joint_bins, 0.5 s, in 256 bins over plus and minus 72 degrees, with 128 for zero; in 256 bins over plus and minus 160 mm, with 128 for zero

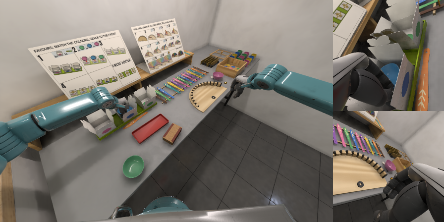R joints 81 65 -79 95 46 -55 53, 605 -407 969, 15 -7 -99, 97 -19 16, 37, tips 15 21 124, 22 73 125, 4 73 125. L joints 71 41 -79 90 44 -64 55, 581 211 861, -8 0 -100, -100 1 8, 0, tips 16 -42 123, 17 -53 124, 5 -52 124. Torso joints 305. Base. Head -4 48. Camera 147 -5 1358, 66 -4 -75, -6 -100 0

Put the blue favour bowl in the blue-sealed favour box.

128 128 128 128 128 128 128 98 128 128 128 128 128 128 128 128 128 128 127 128 126 129 129 127 1 127 128 128 128 128 128 128 128 128 128 128 128 128 128 128
